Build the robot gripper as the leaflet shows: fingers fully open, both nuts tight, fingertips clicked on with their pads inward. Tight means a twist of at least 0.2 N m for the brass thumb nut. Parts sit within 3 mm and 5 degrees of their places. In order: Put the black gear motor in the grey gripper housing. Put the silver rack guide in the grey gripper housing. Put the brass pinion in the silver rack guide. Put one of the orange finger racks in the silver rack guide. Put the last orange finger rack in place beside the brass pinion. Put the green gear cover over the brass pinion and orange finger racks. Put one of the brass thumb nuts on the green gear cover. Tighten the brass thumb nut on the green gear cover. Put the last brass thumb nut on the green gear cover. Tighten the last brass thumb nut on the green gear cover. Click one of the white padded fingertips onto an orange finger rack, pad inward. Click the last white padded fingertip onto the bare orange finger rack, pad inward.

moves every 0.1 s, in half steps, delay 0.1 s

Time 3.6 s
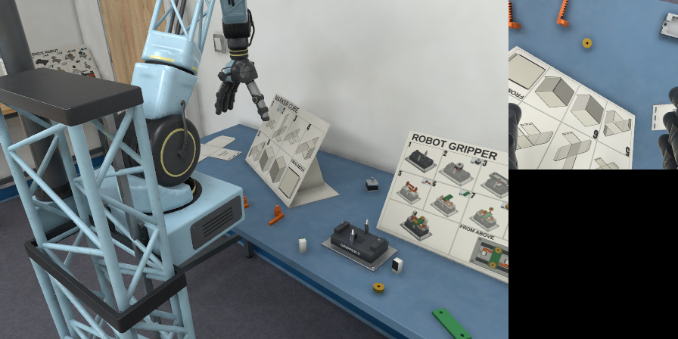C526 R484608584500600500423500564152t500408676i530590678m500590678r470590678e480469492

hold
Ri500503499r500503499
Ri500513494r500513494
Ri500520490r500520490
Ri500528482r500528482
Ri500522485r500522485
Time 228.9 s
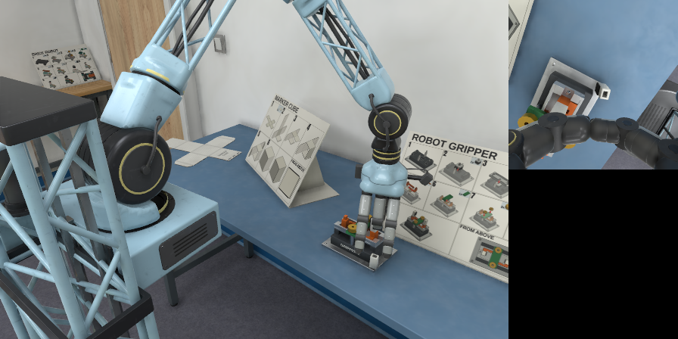C526 R565644461499600502470502405000t500487656i530596676m500505656r470603673e498485480

R449490558500410504500t500498502i500529481m500503504r500523483
R463494563500416504500t500502502i500529481m500502504
R475498564500424504500t500504501
R485502561500432504500
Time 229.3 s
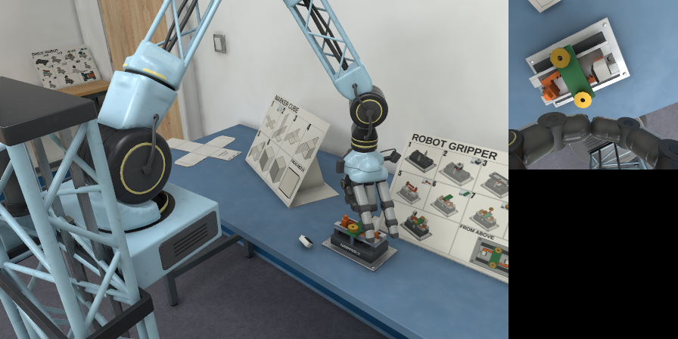C526 R555643473497600500532501405000t500486658i530620661m500507659r470620661e491479477

R490502553500442504500t500503498i500501499m500496498r500501499
R492506546502454502500t500506496i500495504m500489494r500495505
R493510536502462502500t500509493i500493506m500483490r500493506
R496510524500474502500i500492506r500492506
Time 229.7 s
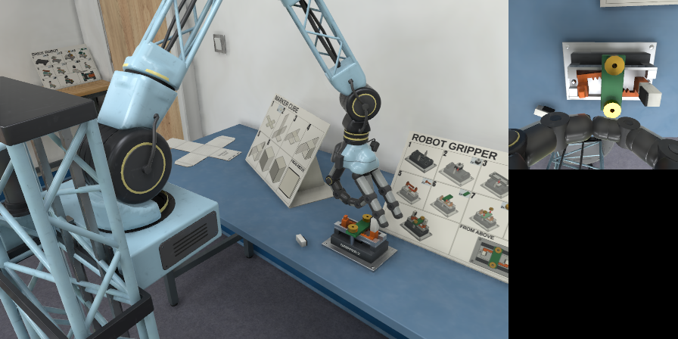C526 R553644484495600498566502425000t500488658i530622659m500506659r470623659e490479479

R499508516500484502500t500509494i500492506r500491507
R499504508500492502500i500492506r500493505
R500502502i500492505r500497502
Ri500492505r500499501
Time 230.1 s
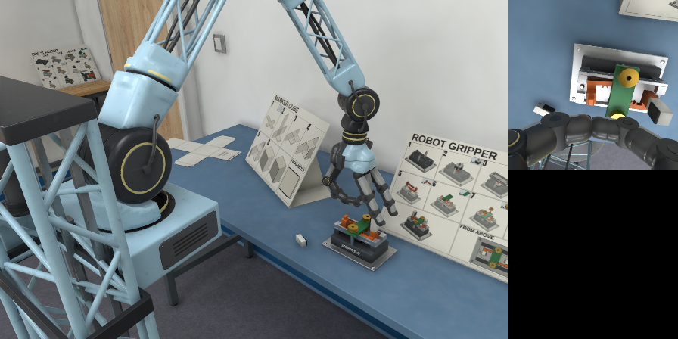C526 R553645487494600497574502433000t500489657i530612667m500506659r470608670e491481480

Ri500492505
R498498500500502500500i500493504r500503498
R494488500500510498500t500504497i500501500m500493495r500505496
R488478501500520498500t500494499i500513491m500506499r500507495
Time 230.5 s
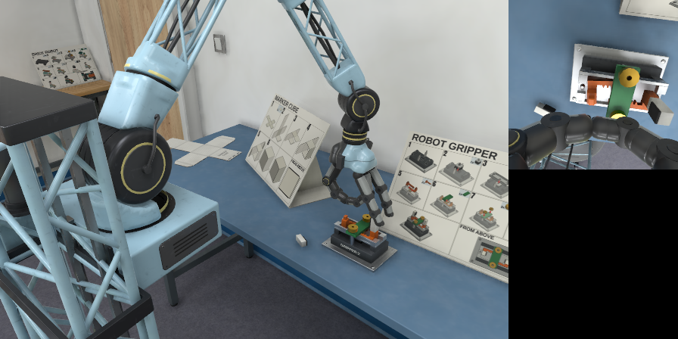C526 R553645487494600497573503432000t500489657i530603672m500506659r470608670e491481480

R478476500500540498500t500488501i500518488m500515501r500514489
R468484499500560498500t500488501i500516489m500516501r500514489
R460500501500578498500t500491501i500511491m500512502r500508493
R452514502500588498500r500505495
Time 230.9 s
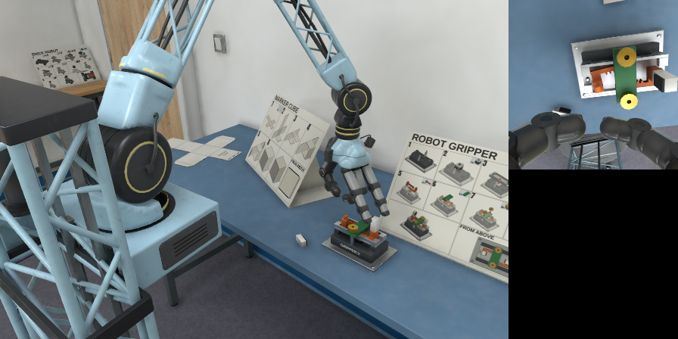C526 R547641487495600499547502412017t500479658i530622660m500519659r470622660e485477481

R452522502500592498500r500502498
R454524502500594496500i500503497
R454528502498596498500
R454530504498594498500
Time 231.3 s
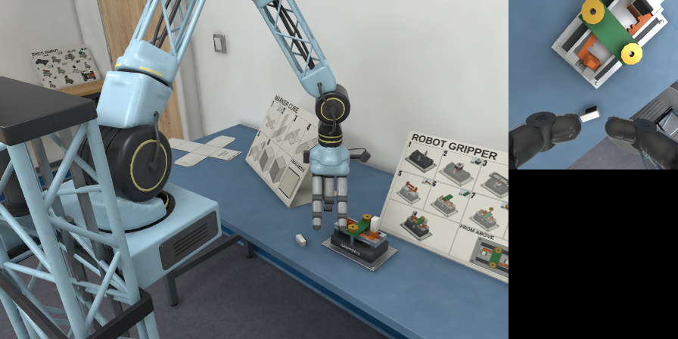C526 R538645487497600502481502402023t500476658i530622659m500522660r470625657e478478486

R454532504498590498500
R456532503498586498500e464524547
R460530503498576500500e468526544
R466528501498566500500
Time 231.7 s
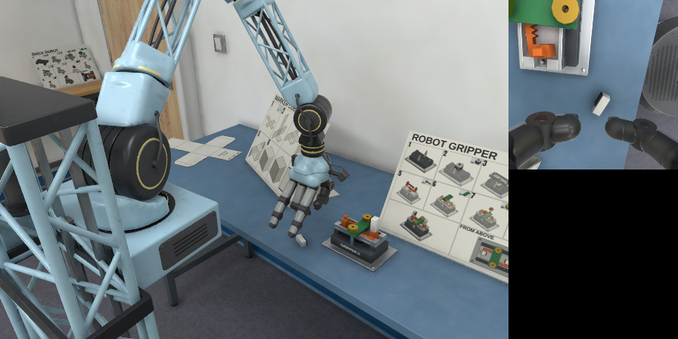C526 R528652488500600502425501434023t500475658i530622659m500522660r470625657e472482495

R470526500498552500500
R476528498498540500500i500504496
R486536501498522500500
R494544502498508500500
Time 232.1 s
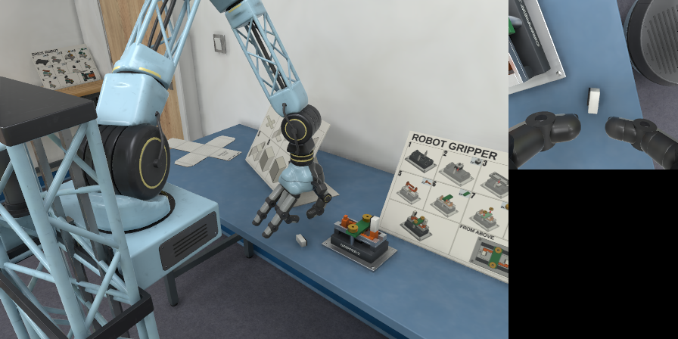C526 R523658488501600500407501464023t500475658i530622659m500522660r470625657e468487502

R498550500
R498548500
R498532500
hold
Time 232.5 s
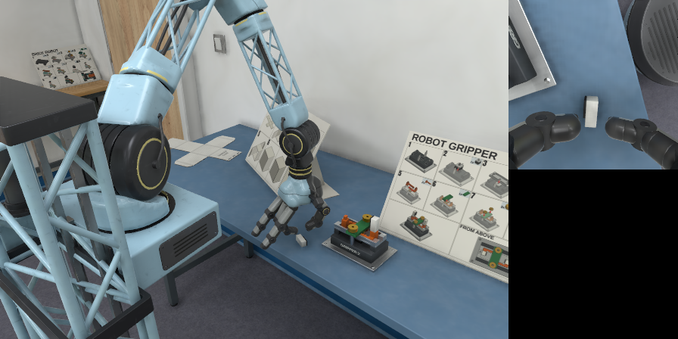C526 R522668488501600499406500465023t500475658i530622659m500522660r470625657e474493506

hold
hold
R502508496504502498500
R502516496506504500500
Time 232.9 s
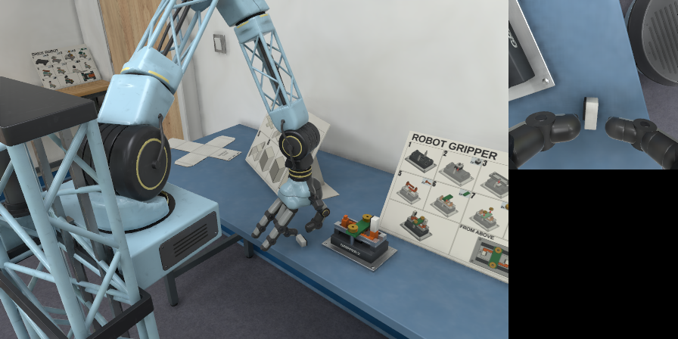C526 R522668489501600500406501465023t500475658i530622659m500522660r470625657e476494506

R502524496
R502528500
R500526502
R502518500
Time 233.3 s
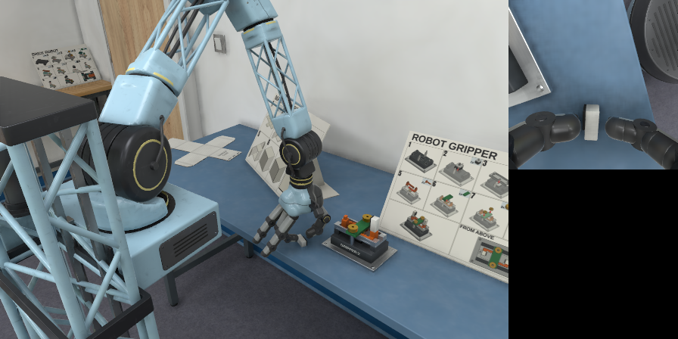C526 R522674488500600502406501467023t500475658i530622659m500522660r470625657e482497505

R500510500
R500506502
hold
hold
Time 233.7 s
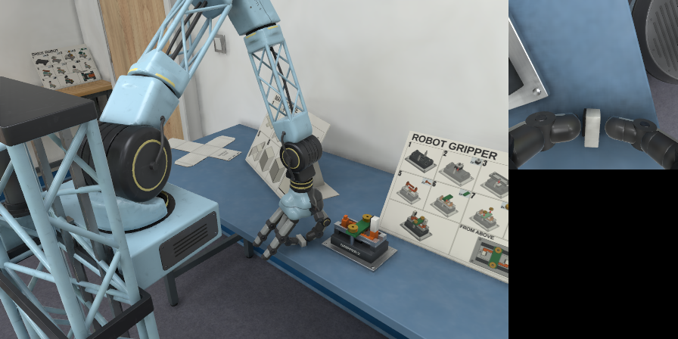C526 R522676488500600502406501467023t500475658i530622659m500522660r470625657e484499506

hold
Rt500504500i500503498m500496500
Rt500505500m500495500
Rt500505500m500495500
Rt500504500m500495500
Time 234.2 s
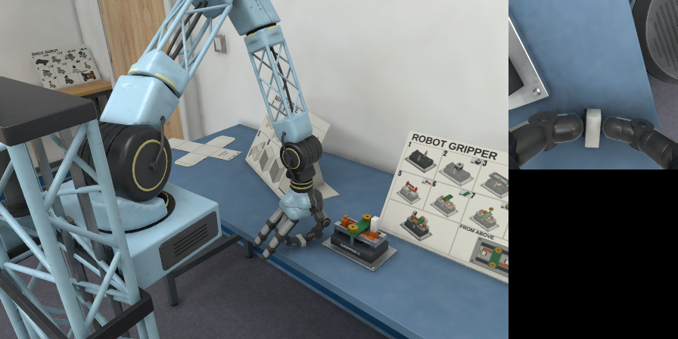C526 R522676488500600502406501467017t500479658i530624658m500519660r470625657e484499506

Rt500503500m500495500
Rt500500499m500497498
Rt500504497i500494505m500491495r500494505
Rt500507495i500493506m500486491r500493506
Rt500508495i500493506m500486492r500493506
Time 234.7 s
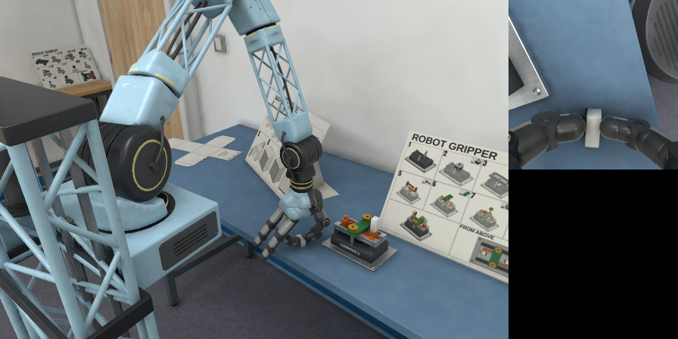C526 R522676488500600502406501467012t500480658i530624657m500516660r470624658e484499506

R500498498t500509495i500492506m500485492r500492506
R500496500i500492506r500492506
R500492500t500509495i500492506r500492506
R498484500i500492505r500492505
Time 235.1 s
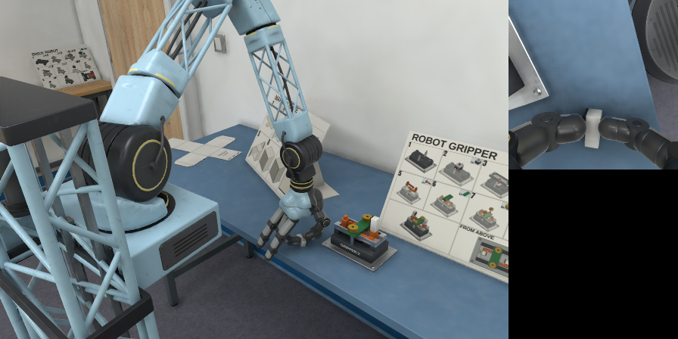C526 R523675488500600502406501467011t500481657i530614665m500515659r470614665e484499506

R496476498i500492505r500492505
R498470498i500492505r500492505
R500466498i500492505r500492505
R500470498
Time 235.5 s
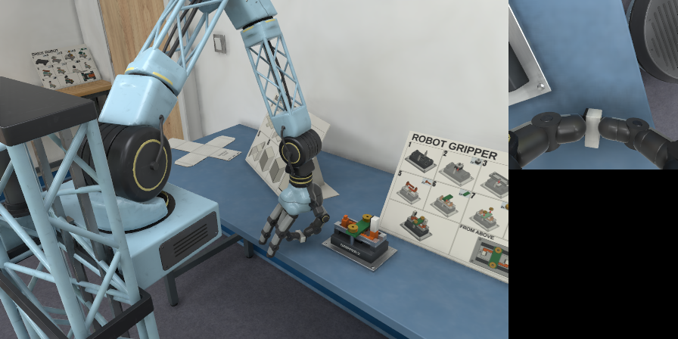C526 R522671488500600502406501467011t500481657i530605671m500515660r470605671e481495504

R500484498
hold
hold
hold
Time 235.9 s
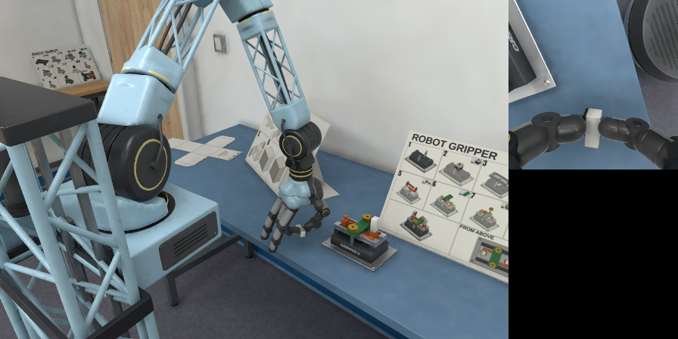C526 R522667488500600502406501467011t500481657i530599675m500515660r470599675e478492502

R487492517501488492500e478488500
R473488534501476486500
R465502537499472486500
R468522530499476488500e463518531
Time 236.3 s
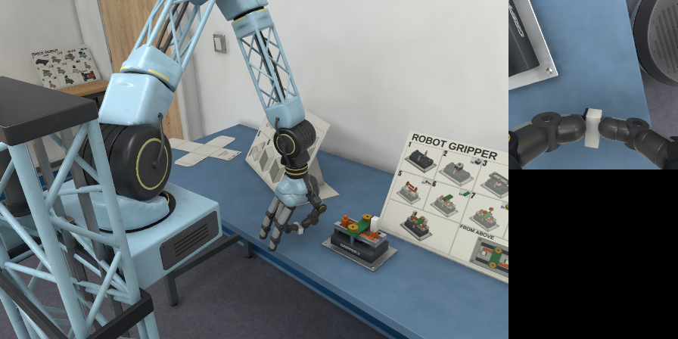C526 R520666491505600503409506459011t500481657i530599675m500515659r470599675e475489502

R476532526501480490500
R483520517501488492500
R494506506
hold
